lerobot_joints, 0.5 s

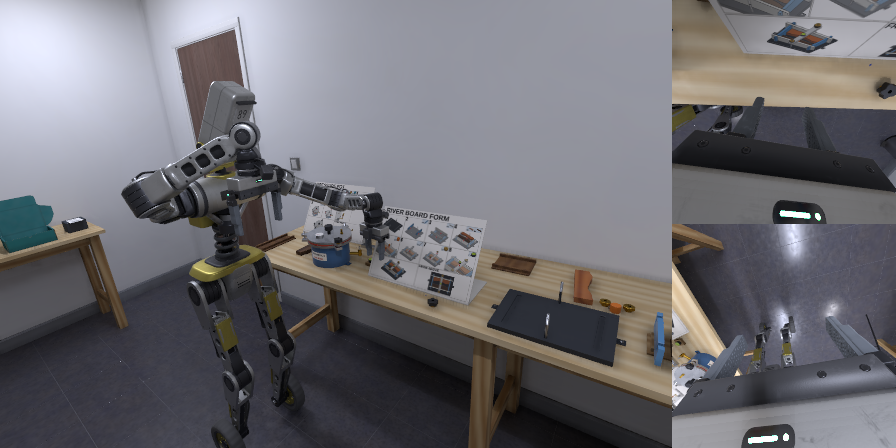R joints 110 32 -80 71 -79 115 -137, 499 -199 437, 0 0 -100, 0 -100 0, 110. L joints 48 46 -42 89 -119 103 -74, 479 314 141, 0 0 -100, 98 -20 0, 54. Torso joints 474. Base. Camera 1178 -689 699, -62 71 -33, 77 64 -9
{"right_j1.pos": 110.3, "right_j2.pos": 31.9, "right_j3.pos": -80.2, "right_j4.pos": 71.1, "right_j5.pos": -79.3, "right_j6.pos": 114.7, "right_j7.pos": -136.9, "right_grip.pos": 100, "left_j1.pos": 48.2, "left_j2.pos": 46.2, "left_j3.pos": -42.0, "left_j4.pos": 88.9, "left_j5.pos": -118.5, "left_j6.pos": 103.1, "left_j7.pos": -74.2, "left_grip.pos": 49, "t1.pos": 473.7, "forward.pos": 0.0, "left.pos": 0.0, "turn_left.pos": 0.0}

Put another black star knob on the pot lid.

{"right_j1.pos": 110.5, "right_j2.pos": 31.7, "right_j3.pos": -80.1, "right_j4.pos": 70.9, "right_j5.pos": -79.3, "right_j6.pos": 114.9, "right_j7.pos": -137.0, "right_grip.pos": 100, "left_j1.pos": 50.5, "left_j2.pos": 39.4, "left_j3.pos": -41.4, "left_j4.pos": 79.1, "left_j5.pos": -123.5, "left_j6.pos": 102.5, "left_j7.pos": -62.5, "left_grip.pos": 49, "t1.pos": 472.2, "forward.pos": -0.2, "left.pos": 0.0, "turn_left.pos": 0.0}
